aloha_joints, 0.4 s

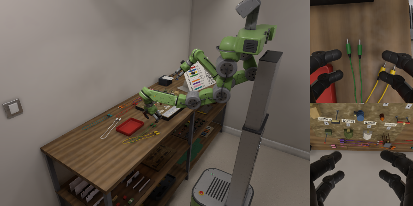R joints -15 -28 76 85 31 -114 -45, 549 -100 294, 64 6 -77, -9 100 0, 60, tips 18 -38 147, 18 38 147, -18 38 147, -18 -38 147. L joints 22 1 54 44 69 -133 25, 521 284 85, 1 -34 -94, -99 11 -5, 58, tips 18 37 137, 18 -37 137, -18 -37 137, -18 37 137. Torso joints 816. Base. Camera -244 1390 921, 50 -73 -47, -83 -56 0
[0.376, 0.020, 0.950, 0.760, 1.202, -2.328, 0.434, 0.46, 0.018, 0.037, 0.137, 0.018, -0.037, 0.137, -0.018, -0.037, 0.137, -0.018, 0.037, 0.137, -0.260, -0.496, 1.328, 1.484, 0.549, -1.991, -0.786, 0.48, 0.018, -0.038, 0.147, 0.018, 0.038, 0.147, -0.018, 0.038, 0.147, -0.018, -0.038, 0.147, 0.816, 0.000, 0.000, 0.000]

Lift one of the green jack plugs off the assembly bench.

[0.416, 0.057, 0.933, 0.688, 1.235, -2.326, 0.486, 0.46, 0.018, 0.037, 0.137, 0.018, -0.037, 0.137, -0.018, -0.037, 0.137, -0.018, 0.037, 0.137, -0.260, -0.497, 1.328, 1.485, 0.549, -1.991, -0.786, 0.48, 0.018, -0.038, 0.147, 0.018, 0.038, 0.147, -0.018, 0.038, 0.147, -0.018, -0.038, 0.147, 0.816, 0.000, 0.000, 0.000]
